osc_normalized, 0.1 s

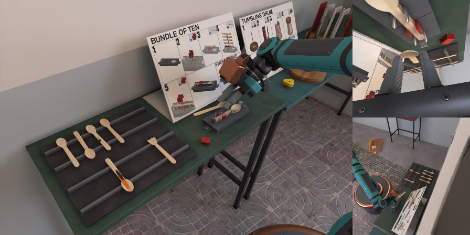R 580 20 70, 8 71 -70, -99 10 -1, 26. Camera 42 538 618, 64 -39 -65, -49 -87 4

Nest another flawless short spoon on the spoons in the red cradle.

[0.007, -0.088, -0.017, 0.042, 0.001, 0.098, 0.56]
